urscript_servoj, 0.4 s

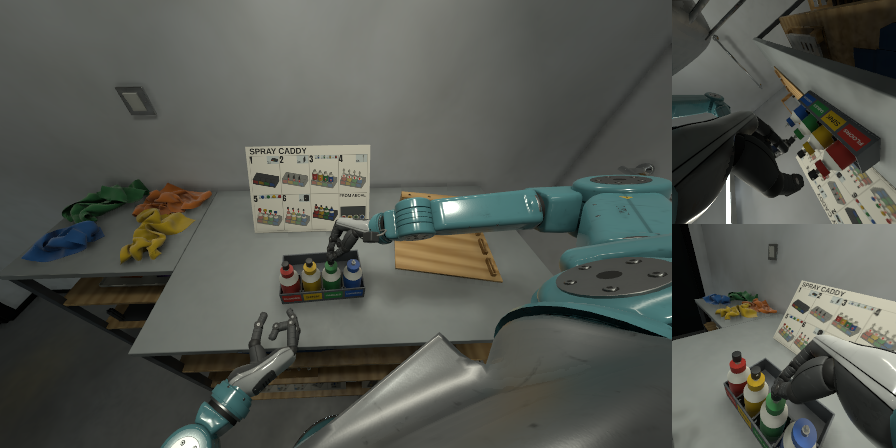R joints 41 78 -62 131 37 -35 86, 409 -219 171, 5 55 -84, 100 -8 1, 0, tips 15 42 124, 17 52 126, 6 43 70. L joints 34 36 -89 118 -64 -24 10, 351 -47 143, 91 -40 -9, 40 92 0, 23, tips 15 -20 124, 15 -74 125, 6 -44 74. Torso joints 377. Base. Head -32 45. Camera 114 -43 616, 60 -38 -70, -54 -84 0
servoj([0.7145, 1.3567, -1.0882, 2.2844, 0.6401, -0.6129, 1.5037]) # right
rq_move(255) # right
set_thumb([0.015, 0.042, 0.124]) # right
set_index([0.017, 0.052, 0.126]) # right
set_middle([0.006, 0.043, 0.070]) # right
servoj([0.5997, 0.6361, -1.5493, 2.0629, -1.1109, -0.4238, 0.1721]) # left
rq_move(193) # left
set_thumb([0.015, -0.020, 0.124]) # left
set_index([0.015, -0.074, 0.125]) # left
set_middle([0.006, -0.044, 0.074]) # left
set_torso([0.377])
set_base([0.000, 0.000, 0.0000])
set_head([-0.5651, 0.7807])

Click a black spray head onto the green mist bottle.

servoj([0.7009, 1.3459, -1.0946, 2.2674, 0.6226, -0.6063, 1.5060]) # right
set_thumb([0.016, 0.055, 0.120]) # right
set_index([0.020, 0.037, 0.120]) # right
set_middle([0.006, 0.044, 0.065]) # right
servoj([0.6013, 0.6352, -1.5490, 2.0617, -1.1082, -0.4232, 0.1718]) # left
set_index([0.015, -0.073, 0.125]) # left
set_head([-0.5678, 0.7786])
